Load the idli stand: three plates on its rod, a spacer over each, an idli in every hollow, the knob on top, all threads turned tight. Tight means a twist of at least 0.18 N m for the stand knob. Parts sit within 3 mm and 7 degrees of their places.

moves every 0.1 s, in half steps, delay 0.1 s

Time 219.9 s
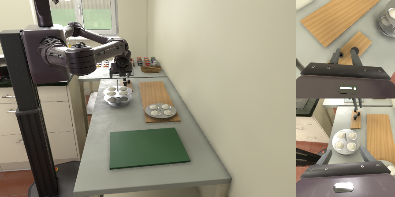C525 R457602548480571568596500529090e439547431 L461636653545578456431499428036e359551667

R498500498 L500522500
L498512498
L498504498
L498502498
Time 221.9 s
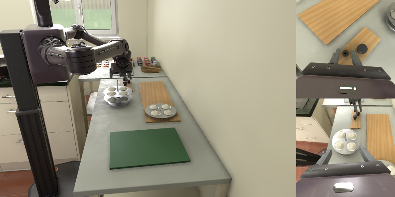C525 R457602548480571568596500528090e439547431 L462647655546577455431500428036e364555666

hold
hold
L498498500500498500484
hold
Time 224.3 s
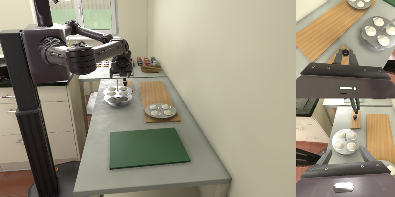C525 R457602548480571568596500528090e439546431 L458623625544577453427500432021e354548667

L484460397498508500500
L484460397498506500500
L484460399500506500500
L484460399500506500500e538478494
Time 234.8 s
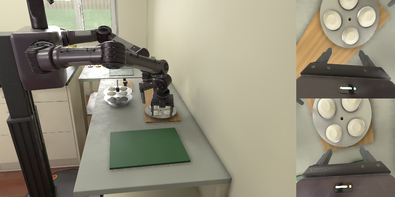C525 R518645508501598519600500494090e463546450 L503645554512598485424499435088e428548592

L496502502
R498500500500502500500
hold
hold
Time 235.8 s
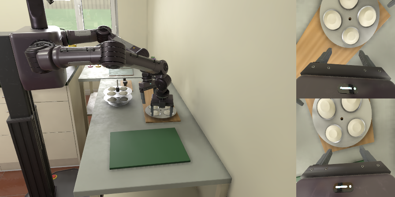C525 R518645509501598519600500494090e463546450 L503645554512598485424500435088e428549592

R496510498 L496512498
R496522500 L496522496e506514485
R496530502 L497530494e508518479
R495526505 L500526496
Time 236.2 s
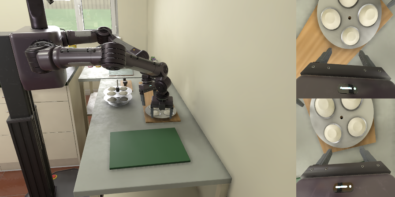C525 R518649509501598519600500494090e463548451 L502649553512598485424500435088e429550591

R495516507 L500516496
R493506507 L497506494
R493500509 L497498492
R493496509 L497496492
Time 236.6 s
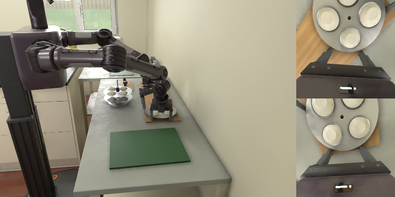C525 R517652510501598519600500494090e463550452 L503652552512598485424499435088e430553589

R493498509 L499498492
R493498509 L499500492
R491498511 L499498490
R491494511 L497494490
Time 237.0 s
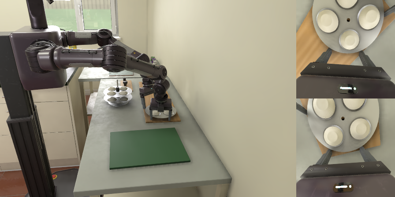C525 R516652511502598518600500493091e463550453 L503652551512598486425500434089e430553587

R493488511 L497488490
R493472511 L497472490
R489454513 L495456493498504498500
R482434518 L486436498
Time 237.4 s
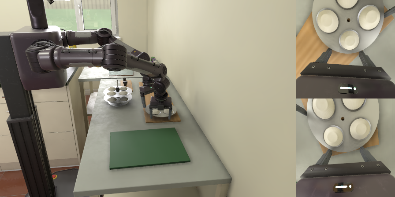C525 R516649511502598518600500492091e463549452 L503649550512598486425500434089e430552587

R469422526 L472424505
R444424539 L450424520
R425432551e493464495 L429432532e462448573
R418438556 L422438537
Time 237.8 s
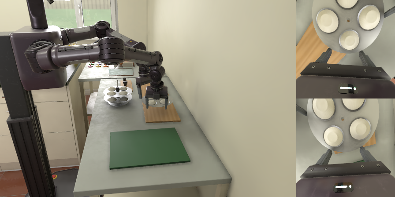C525 R509634515502598518600500492091e462542448 L496634555512598487425500434089e426542597

R416438556 L422440537
R416438554 L422440535
R418440554 L424438535
R416440554 L422438535
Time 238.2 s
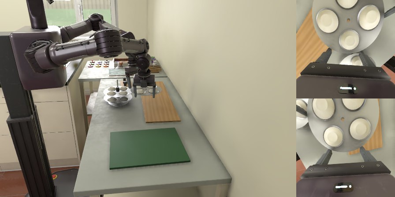C525 R492622525502598517600499492091e460535447 L479622565513598487425501434089e414532614

R414442554e495472523 L420442536e430472555
R412450557e497476529 L418452538
R408460559e500484536 L414462540
R406474561e501486542 L410474543
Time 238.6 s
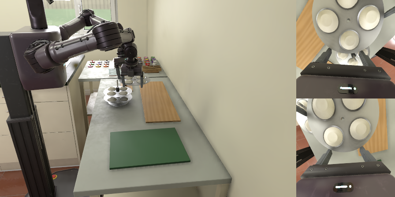C525 R475611535502598517600499491091e459530451 L462611575513598487425500434090e398527627

R404486561 L410486543
R406492559 L412494540
R412496555 L418498538
R429498545 L435500528
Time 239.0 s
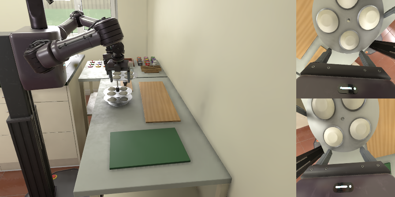C525 R456609547502599517600499492091e459527460 L443609586513598486425500434090e378530638

R447502532 L453504515
R470508520 L478508501
R487512510 L493512493
R495510507 L501510490
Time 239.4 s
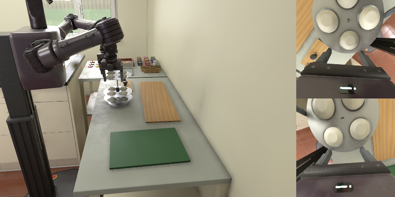C525 R447611551502599517600499492091e459528468 L434611591512598486425500434090e366535643

R495504507 L501506490
R493502507 L499502490
L499502490
R493500507
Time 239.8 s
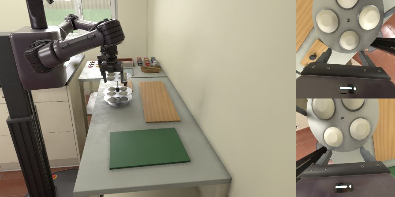C525 R448613551502599517600499492091e460529468 L434613591512598486425500434089e366536643

hold
L501498488
hold
hold
R495498505 L501500488
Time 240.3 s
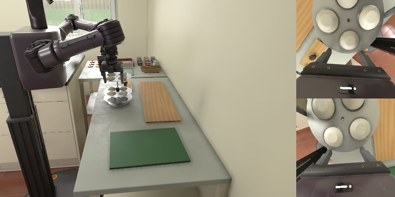C525 R448613551502599517600499492091e460529468 L434613591512598486425500434090e367536643

R496500504 L502502486
R496504504 L503506488
R497508506 L503508488
R495510507 L501508490
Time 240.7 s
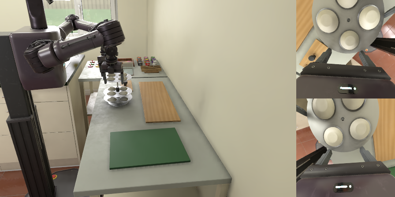C525 R448614551502599517600499492091e460530468 L435615590512598486425500434089e367536643

R493508507 L501508490
hold
L501500488
hold
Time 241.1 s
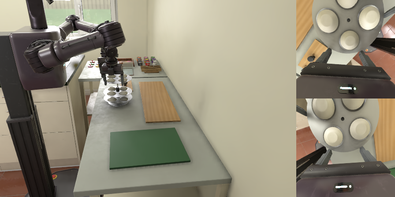C525 R448616551502599517600499492091e460531468 L435616590512598486425500434089e368537643

hold
R495502507 L501502490
R495510507e500502504 L501510490e506496497
R495526507 L501526490
R495540507 L501540490
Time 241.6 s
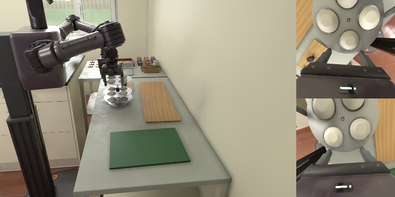C525 R448618551502599517600499492091e460531469 L435618590512598486425500434089e368536643

R495542507 L501544490
R495536507 L501536490
R493522507 L501522488
R495510505 L501510490
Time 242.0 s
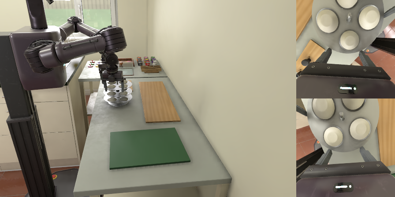C525 R448627551502599517600500492091e462536470 L435627590512598486425500434089e370539643

R496502500 L499502494
R497500494 L496500500
R500500486 L493500511
R505498477 L490500517
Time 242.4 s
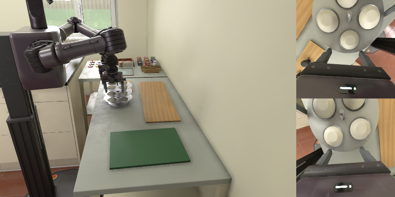C525 R448628550502598518600500493090e462537469 L435628591513598485424500435088e369540643

R504494481 L491494513
R501490490 L495488505
R499476492 L496470504
R501458490502500500500e494476485 L498456514500500500496
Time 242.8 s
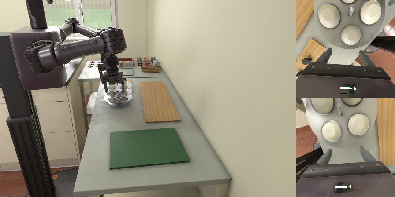C525 R449627547501598519600500494090e462537465 L433627594512598485424500435088e365541644

R499438488508502499500e492470467 L502454536498496496500
R493426489516506498500e490474449 L509464559493494491488
R485424494524510497500 L515492581488492487500
R482428498530512495500 L521518594488490487480
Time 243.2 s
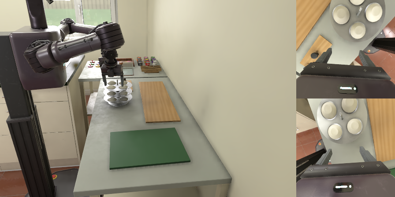C525 R448613546503596527600499490090e460531458 L435619604518597481426501433082e357543645

R480436502532514494500 L525528598488488485500
R482442502532512496500 L527528595488488485491
R484450500528510497500 L525526594488490485500
R486460498522510497500 L525524594488490485492
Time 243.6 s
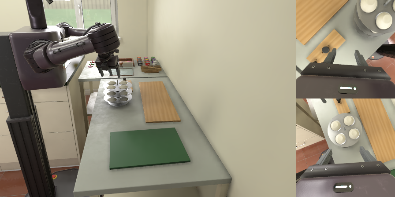C525 R444599546510587548598499481090e458531443 L441625626529592474432501427059e347550645

R490474499516506498500 L525526596488488483500
R494486501508502499500 L525526596488488483492
L523526596488488485500
L525524594488488485493
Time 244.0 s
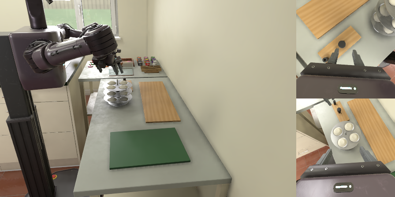C525 R443594547513582556597500477090e456532438 L446631647542585468438501421043e347552645

L525522590488490485500
L521522580490490487500
L512526551495494491500
L505530522497496494500
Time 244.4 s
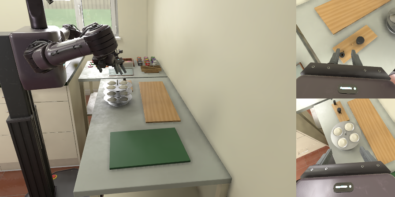C525 R443595547513582555597500477090e456532438 L451637666552577464444500417036e356552646

L500522504
R498498496 L500512498
L500506496
hold
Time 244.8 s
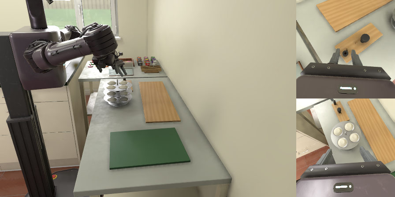C525 R443595546513582555597500477090e456532438 L452642668554576464445500417036e359554646

L498500498
hold
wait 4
R499500494e498496498 L501496494
hold
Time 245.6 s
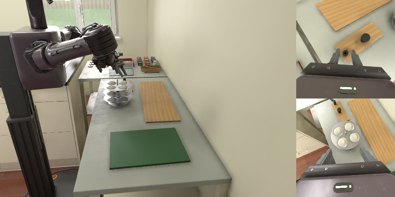C525 R443595547513582555597500477090e456532438 L452642668554576464445500417036e359554646

hold
hold
L500502496
L500508496
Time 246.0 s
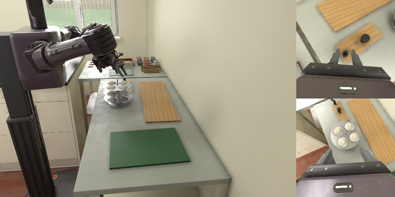C525 R443595546513582555597500477090e456531437 L452642668554576464445500417036e359554646

L500518496
L500526496
L500522496
L500512498
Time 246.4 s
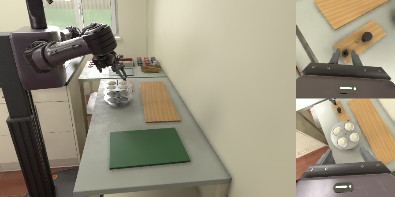C525 R443595546513582555597500477090e456531437 L452647667554576464445500417036e360556646

hold
hold
L498496496500500500484
hold
hold
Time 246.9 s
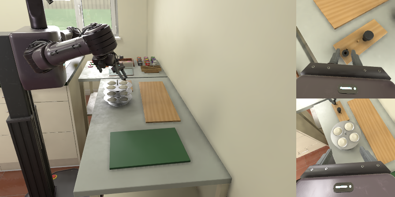C525 R443595546513582555597500477090e456531437 L453648667554576464445500417036e361557645

hold
hold
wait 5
L500498498500500500497
hold
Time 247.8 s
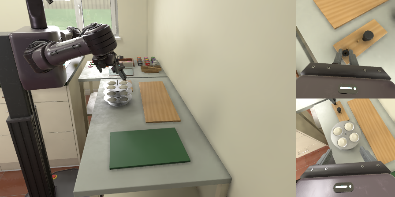C525 R443595546513582555597500477090e456531437 L453648667554576464445500417021e361557645

R500500496 L498498496500500500490
L498498496502500500490
L498496498502500500490
L498492498500500500500
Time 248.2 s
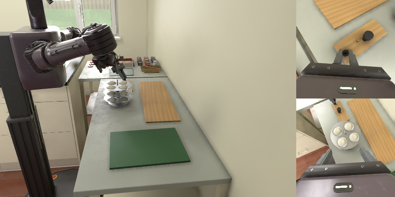C525 R443595546513582555597500477090e456531437 L453648667554576464445500417020e361557645

L498488498
L500474496
L500458496
L499440488500502500500
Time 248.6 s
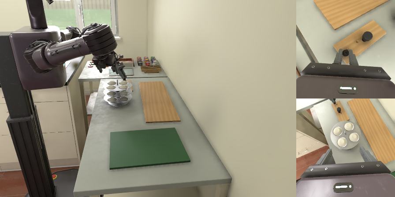C525 R443595546513582555597500477090e456531437 L452646667554576464445500417020e360556646

L497430474
L497438442500506500500
L496454412500510500500
L496460398500512500500
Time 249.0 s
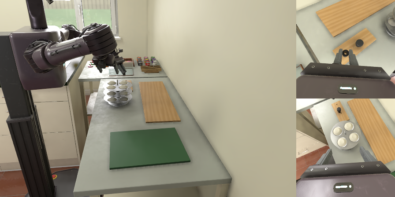C525 R443595546513582555597500477090e456531437 L452633661553576463443500418020e353553646

L496462394500512500500
L496464396500512500500
R498498498 L498464396498510500500
L498464396498510500500
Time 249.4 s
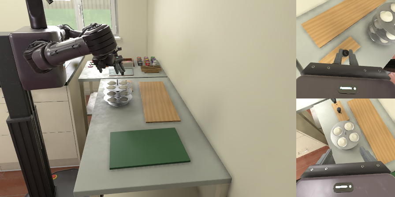C525 R443595546513582555597500477090e456531437 L452625639550577459436501423020e346553645

L496466396500512500500
L496466396500512500500
L496464396500512500500
L496464396500512500500
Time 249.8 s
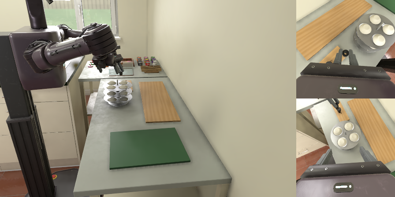C525 R443595546513582555597500477090e456531437 L451617617546577455430500428020e344553645

L496464396498512500500e522484501
L496464396498510500500e530482502
L496464396500510500500e538480502
L494468398500510500500e542476501
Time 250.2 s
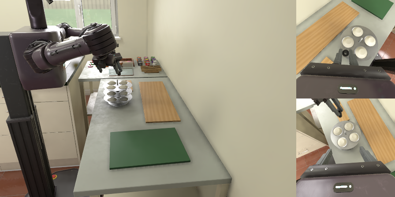C525 R443595546513582555597500477090e456531437 L451610594542576451425500434020e348551645

L497468406500510498500
L498488430500508500500
L497508456498506500500
L497514478
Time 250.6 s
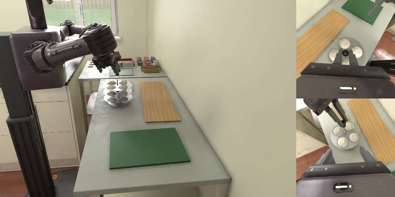C525 R443595546513582555597500477090e456531437 L450605575539577449420500440020e357546645

L497510494
hold
hold
L500498498502500500500
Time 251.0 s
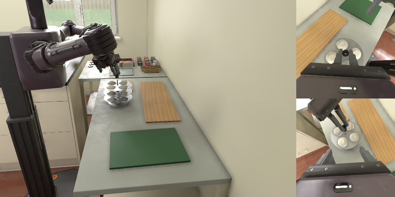C525 R443595546513582555597500477090e456531437 L450607572538576448419499441020e358546645

hold
hold
L498502498
L498506498
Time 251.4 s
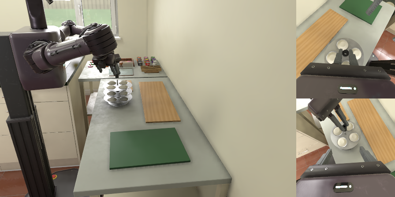C525 R443595546513582555597500477090e456531437 L450607572538577448419500441020e358546645

L500510496
L502508496
L500504498
hold
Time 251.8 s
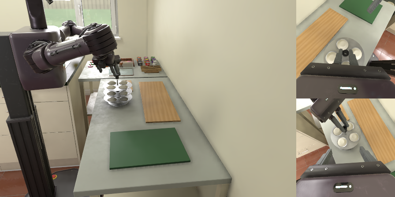C525 R443595546513582555597500477090e456531437 L451609572538577448419500441020e359547645

hold
hold
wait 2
L500500498
hold
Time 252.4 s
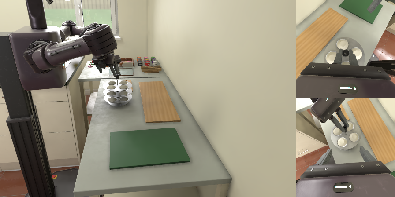C525 R443595546513582555597500477090e456531437 L451609572538577448419500441020e359547645

L498500498
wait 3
L498500496
L498504496
L498506498
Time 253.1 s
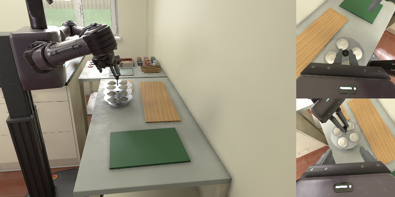C525 R443595546513582555597500477090e456531437 L451610572538577448419500441020e359547645

L498506498
L498508498
hold
hold
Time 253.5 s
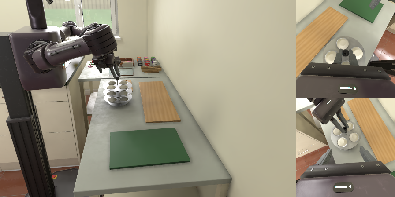C525 R443595546513582555597500477090e456531437 L450612572538577448419500441020e359547645

hold
L498502498
L498508498
L500520498
L500530496
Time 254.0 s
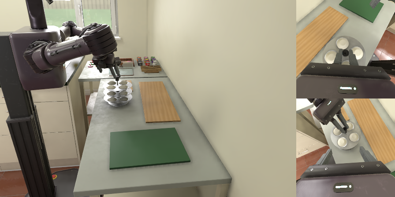C525 R443595546513582555597500477090e456531437 L450613572538577448419500441020e359548645

L498532496
L498526498
L498516498
L498508498500500500516
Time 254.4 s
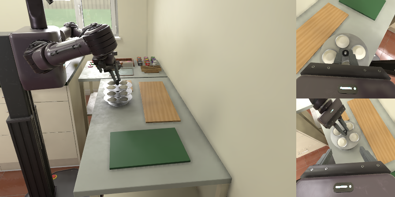C525 R443595546513582555597500477090e456531437 L451619572538577448419500441020e361549645

L498504498
hold
hold
hold
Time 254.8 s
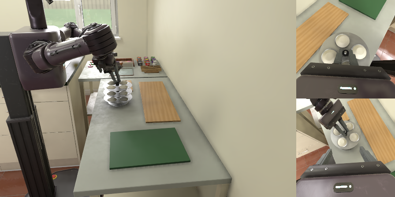C525 R443595546513582555597500477090e456531437 L450620572538576448419500441024e361549645

hold
hold
R501500494502498500500 L496494498
R507502491502494500500 L494490503
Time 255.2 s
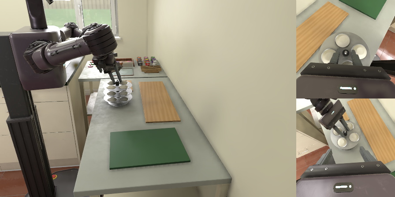C525 R443595546513582555597500477090e456531437 L451621572538577448419500441036e361549645

R518506480506486499500 L489480511
R529510470508478501500 L484466520
R540514459510470501500 L480454535502498502500
R545514454512466501500 L478450553507498505503
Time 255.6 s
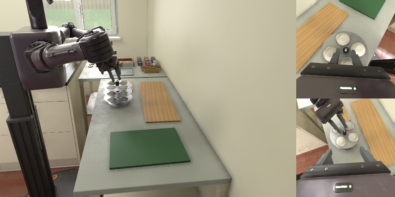C525 R447596543507580559599501487090e453537428 L449617575538576448419500441036e356550646

R547516454514464500500 L491468578514494513500
R547516456512464499500 L507492596520490520505e522476501
R544516461510468499500 L516516601523490524500e544472501
R536514466510474499500 L518530601523490524503e552472498
